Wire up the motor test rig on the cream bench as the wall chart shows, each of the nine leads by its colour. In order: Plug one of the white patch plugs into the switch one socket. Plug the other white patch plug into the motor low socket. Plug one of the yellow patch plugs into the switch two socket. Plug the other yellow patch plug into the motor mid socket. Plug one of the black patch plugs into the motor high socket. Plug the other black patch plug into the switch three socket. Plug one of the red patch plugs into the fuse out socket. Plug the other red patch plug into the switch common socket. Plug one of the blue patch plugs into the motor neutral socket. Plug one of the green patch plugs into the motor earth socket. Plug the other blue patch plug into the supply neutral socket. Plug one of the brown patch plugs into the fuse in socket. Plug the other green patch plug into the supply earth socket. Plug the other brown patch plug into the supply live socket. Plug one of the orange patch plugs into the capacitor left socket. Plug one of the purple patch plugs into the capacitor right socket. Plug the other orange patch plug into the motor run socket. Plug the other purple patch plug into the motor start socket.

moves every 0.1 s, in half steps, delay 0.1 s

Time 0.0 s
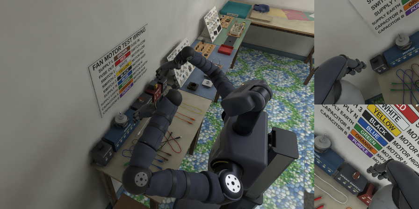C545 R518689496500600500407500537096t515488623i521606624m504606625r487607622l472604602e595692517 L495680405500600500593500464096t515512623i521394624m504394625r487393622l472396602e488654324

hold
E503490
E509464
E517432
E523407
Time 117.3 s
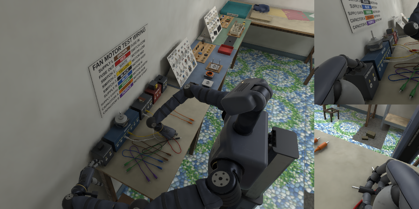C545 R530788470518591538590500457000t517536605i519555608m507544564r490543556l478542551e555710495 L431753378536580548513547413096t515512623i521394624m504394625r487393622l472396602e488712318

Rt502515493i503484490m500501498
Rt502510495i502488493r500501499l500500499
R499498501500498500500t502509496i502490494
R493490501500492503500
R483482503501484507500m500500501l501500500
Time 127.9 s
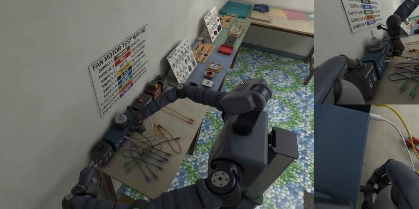C545 R464784469449585486562548562000t515541607i519549609m507546561r490544556l478542551e542701484 L431753378536580548513547413096t515512623i521394624m504394625r487393622l472396602e488712318

R496490510
R494490511
R493492513
R493492513
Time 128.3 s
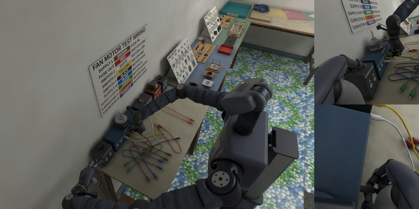C545 R464784469449585486562548562000t514542607i519549609m507546561r490544556l478542551e541701484 L431753378536580548513547413096t515512623i521394624m504394625r487393622l472396602e488712318

R491492514
R490492515t507521484
hold
hold
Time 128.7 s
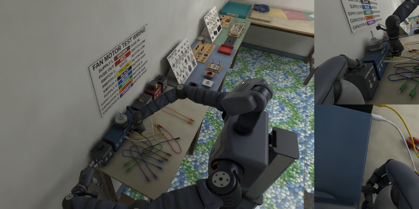C545 R463784469449585486562548562000t514542607i519549609m507546561r490544556l478542551e541701483 L431753378536580548513547413096t515512623i521394624m504394625r487393622l472396602e488712318

hold
R497488511i505481483
R501484510t505514490i503488489m500498503r500499501l501499502
R501484510t504500496i500503495m500496506r500497505l500499503
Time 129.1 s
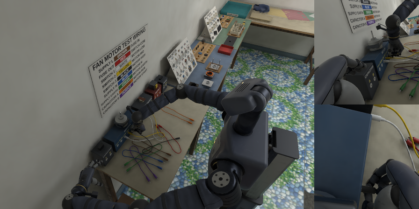C545 R463784469449585486562548562000t514542607i519549609m507546561r490544556l478542551e541701484 L431753378536580548513547413096t515512623i521394624m504394625r487393622l472396602e488712318

R501486510t503489499i498514498m500496509r500498506l501497507
Rt503487500i498516499m499499511l501499504
Rt503489500i499511498m499501510r500500503
Rt502495500i500505499r500500503l500500502
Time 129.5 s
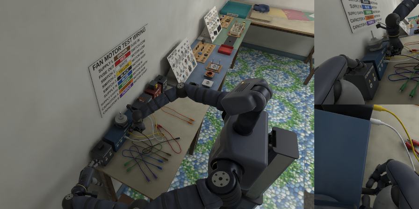C545 R464782471448584487562548562007t517531606i518563608m506542571r490541562l478540557e542700485 L431753378536580548513547413096t515512623i521394624m504394625r487393622l472396602e488712318

Rt501500500i500499500m500501502
Rt500502500r500500502
R500502497t499502500l501500501
Rr500499501
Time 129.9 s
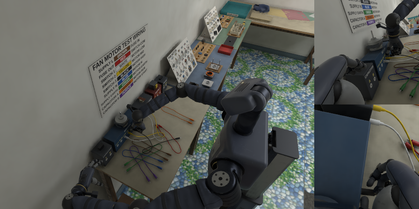C545 R464782471448584487562548562010t518529606i518565608m506543574r490541565l478540559e542700485 L431753378536580548513547413096t515512623i521394624m504394625r487393622l472396602e488712318

R499502499
hold
hold
hold
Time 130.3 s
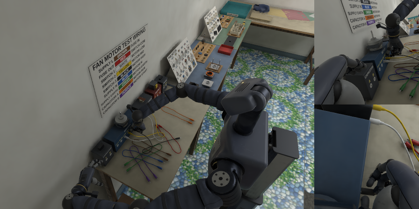C545 R464782470448584486562548562009t517530606i518564608m506544574r490540566l479540559e542700485 L431753378536580548513547413096t515512623i521394624m504394625r487393622l472396602e488712318

Rm500500502
R500500500501498501500
R503498497504494501500
R507498496507488504500
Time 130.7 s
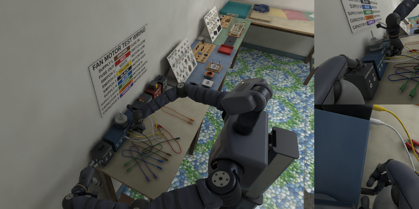C545 R464782470448584487561548563009t517530606i518564608m506543574r490540566l479540559e542700485 L431753378536580548513547413096t515512623i521394624m504394625r487393622l472396602e488712318

R510498496508486506500
R511498495510486504500
R511498495510486504500m500500499
R510498496510486504500
